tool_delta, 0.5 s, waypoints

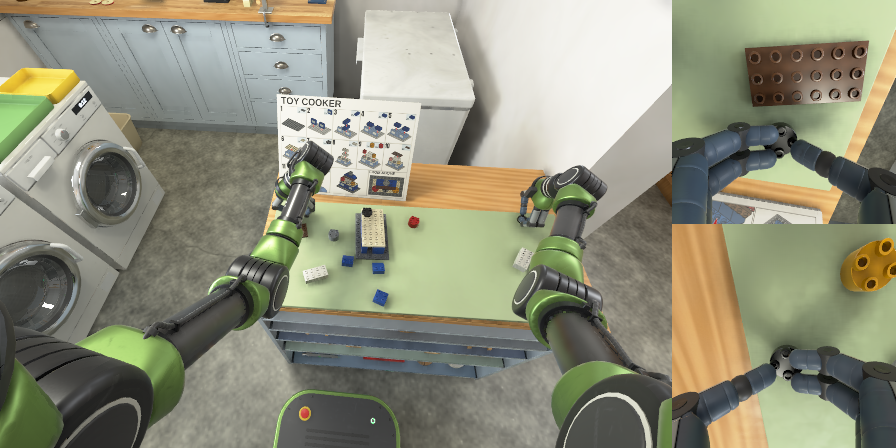R 570 762 539, 0 100 -1, -8 -1 -100, 11, tips 0 -15 130, 12 13 131, -12 13 131. L -124 763 555, 0 100 0, -100 0 -3, 10, tips 0 14 129, 12 -13 131, -12 -13 131. Base. Camera 793, 0 83 56, 100 0 0

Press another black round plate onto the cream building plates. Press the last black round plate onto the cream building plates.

R449527456501500486489t500504498i500496498m500496498 L525429444498499532490t500498499i500502499m500502499 B500500500
